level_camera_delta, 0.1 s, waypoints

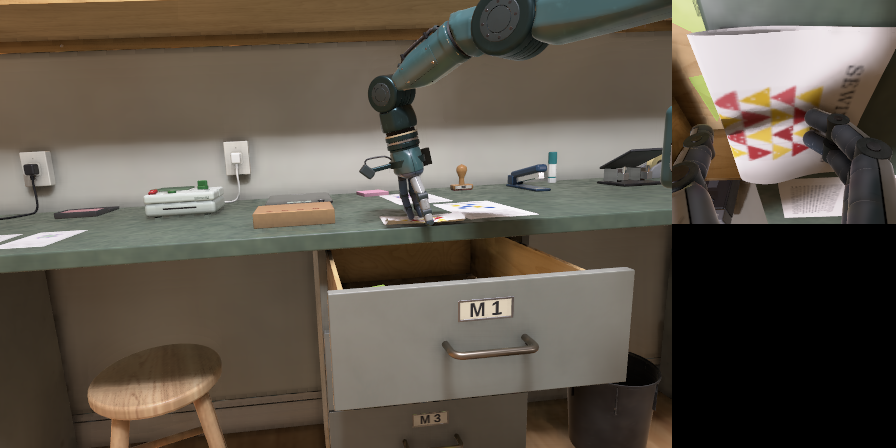R 150 134 785, 20 98 2, -10 0 99, 68, tips 0 -61 122, 10 22 123, -10 21 123. Camera 336, -1 18 98, 100 5 0

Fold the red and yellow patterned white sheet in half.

R501502499498500516499t500499500i500496501m500500500
